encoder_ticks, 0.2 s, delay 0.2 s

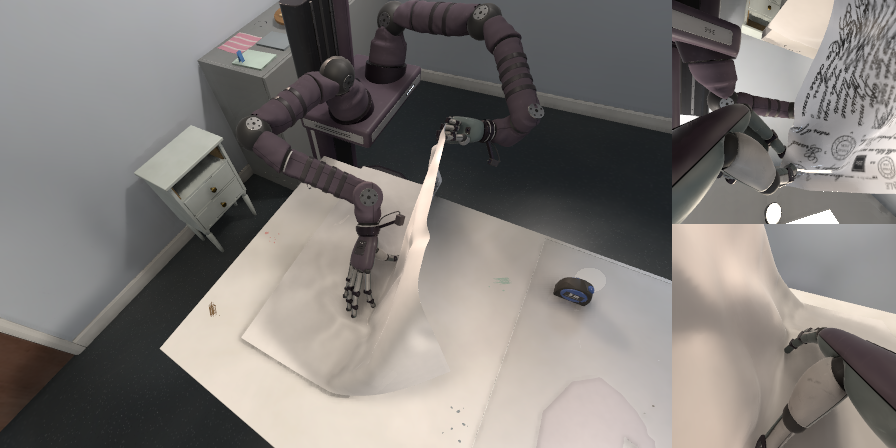R joints -75 -65 -108 118 -148 65 136, 473 -658 902, 45 -6 -89, -2 -100 5, 114, tips 18 -44 126, 22 116 138, 4 171 116, -18 161 111, -41 137 96. L joints -9 79 35 59 47 90 123, 464 -302 1132, -18 -83 53, 95 -2 30, 0, tips 13 -34 140, 16 -43 141, 7 -38 65, -9 -36 58, -23 -35 52. Torso joints 593. Camera 664 -994 1754, -40 42 -81, 83 54 -13
1199,1307,819,3391,361,2785,3601,114,18,-44,126,22,116,138,4,171,116,-18,161,111,-41,137,96,1944,2949,2442,2717,2578,3072,3444,0,13,-34,140,16,-43,141,7,-38,65,-9,-36,58,-23,-35,52,593

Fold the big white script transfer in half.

1216,1285,822,3395,326,2772,3626,114,18,-43,126,21,115,139,4,171,116,-18,161,111,-42,139,92,1946,2884,2427,2840,2558,3008,3347,0,15,-44,137,17,-33,137,7,-38,65,-9,-36,58,-23,-35,53,593
